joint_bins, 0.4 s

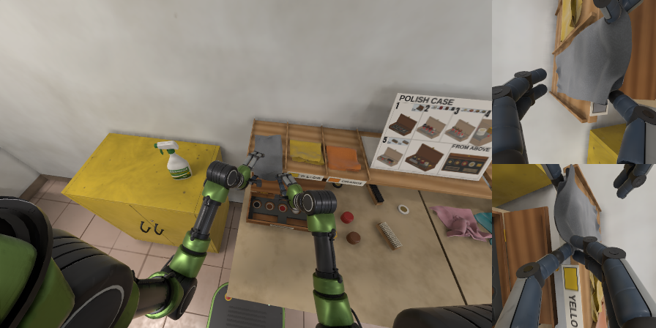R joints -11 -9 123 15 -87 -8, 542 -66 1145, 83 44 -34, 38 0 93, 0, tips 0 -9 147, 12 3 148, -12 4 147. L joints -15 -1 119 14 -90 -4, 580 29 1167, 82 -46 -34, -39 0 -92, 72, tips 0 45 145, 12 -44 147, -12 -44 147. Torso joints 814. Base. Camera 106 10 1811, 59 9 -80, 14 -99 0

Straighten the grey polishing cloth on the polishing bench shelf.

128 128 128 128 128 128 0 128 128 128 128 128 128 128 128 128 127 127 130 128 127 129 146 128 128 128 128 128 128 128 128 128 128 128 128 128
